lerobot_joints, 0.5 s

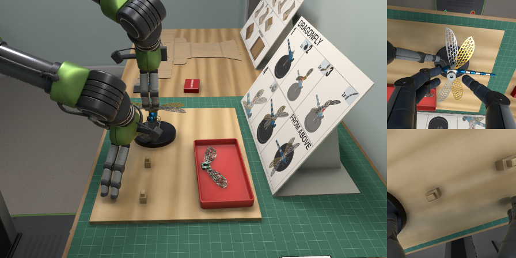R joints 5 1 66 45 -63 85, 450 -181 17, 1 1 -100, -33 -94 -1, 126, tips 0 -103 127, 12 102 129, -12 101 129. L joints -39 28 47 -31 -100 -51, 499 -43 121, 1 -1 -100, 2 100 -1, 39, tips 0 28 145, 12 -28 147, -12 -28 146. Torso joints 843. Base. Camera 569 -835 544, 3 84 -54, 100 -4 0
{"right_j1.pos": 4.9, "right_j2.pos": 1.2, "right_j3.pos": 65.7, "right_j4.pos": 45.0, "right_j5.pos": -63.3, "right_j6.pos": 84.7, "right_grip.pos": 100, "right_thumb_x.pos": 0.0, "right_thumb_y.pos": -102.9, "right_thumb_z.pos": 126.7, "right_index_x.pos": 11.5, "right_index_y.pos": 101.9, "right_index_z.pos": 129.0, "right_middle_x.pos": -11.5, "right_middle_y.pos": 101.5, "right_middle_z.pos": 129.1, "left_j1.pos": -38.7, "left_j2.pos": 28.3, "left_j3.pos": 46.6, "left_j4.pos": -30.9, "left_j5.pos": -99.8, "left_j6.pos": -50.6, "left_grip.pos": 31, "left_thumb_x.pos": 0.0, "left_thumb_y.pos": 28.5, "left_thumb_z.pos": 145.2, "left_index_x.pos": 11.5, "left_index_y.pos": -27.6, "left_index_z.pos": 146.6, "left_middle_x.pos": -11.5, "left_middle_y.pos": -27.9, "left_middle_z.pos": 146.4, "t1.pos": 842.9, "forward.pos": 0.0, "left.pos": 0.0, "turn_left.pos": 0.0}

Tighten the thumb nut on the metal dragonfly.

{"right_j1.pos": 3.8, "right_j2.pos": 1.6, "right_j3.pos": 64.9, "right_j4.pos": 42.7, "right_j5.pos": -62.2, "right_j6.pos": 86.7, "right_grip.pos": 100, "right_thumb_x.pos": 0.0, "right_thumb_y.pos": -98.2, "right_thumb_z.pos": 130.5, "right_index_x.pos": 11.5, "right_index_y.pos": 101.9, "right_index_z.pos": 128.7, "right_middle_x.pos": -11.5, "right_middle_y.pos": 101.9, "right_middle_z.pos": 128.6, "left_j1.pos": -34.0, "left_j2.pos": 37.9, "left_j3.pos": 29.8, "left_j4.pos": -8.5, "left_j5.pos": -106.6, "left_j6.pos": -12.5, "left_grip.pos": 32, "left_thumb_x.pos": 0.0, "left_thumb_y.pos": 28.7, "left_thumb_z.pos": 145.2, "left_index_x.pos": 11.5, "left_index_y.pos": -27.7, "left_index_z.pos": 146.5, "left_middle_x.pos": -11.5, "left_middle_y.pos": -28.3, "left_middle_z.pos": 146.3, "t1.pos": 842.5, "forward.pos": 0.0, "left.pos": 0.0, "turn_left.pos": 0.0}
